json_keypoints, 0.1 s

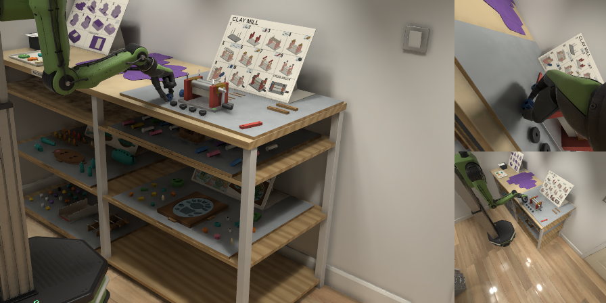R 509 -153 32, 24 -27 -93, 90 41 12, 13, tips 16 28 124, 15 66 125, 7 45 63, -10 43 56. Base. Camera -656 -1830 652, 61 70 -38, 76 -65 3
{"arm": {"points": [480.1, -120.6, 144.0, 494.8, -160.0, 30.4, 524.2, -146.6, 34.2], "thumb": [15.5, 28.1, 124.1], "index": [15.1, 65.9, 125.0], "middle": [6.8, 45.3, 63.1], "ring": [-9.9, 43.3, 56.1]}, "base": [0.0, 0.0, 0.000]}

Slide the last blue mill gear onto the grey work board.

{"arm": {"points": [479.9, -120.8, 145.0, 495.7, -159.6, 31.5, 523.0, -147.2, 35.1], "thumb": [15.5, 28.6, 124.1], "index": [15.1, 65.4, 125.1], "middle": [6.8, 45.4, 63.0], "ring": [-9.9, 42.8, 56.5]}}
